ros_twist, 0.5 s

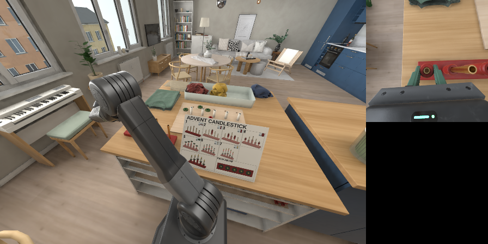R 447 559 136, 50 2 -87, 4 -100 0, 32. Base. Head 15 40. Camera -87 24 666, 74 19 -64, 25 -97 0

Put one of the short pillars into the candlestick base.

twist: {linear: {x: -0.002, y: 0.000, z: -0.137}, angular: {x: 0.00, y: 0.00, z: 0.00}}
gripper: {position: 0.026}
cmd_vel: {linear: {x: 0.000, y: 0.000}, angular: {z: 0.000}}
head: {pan: 0.00, tilt: 0.00}
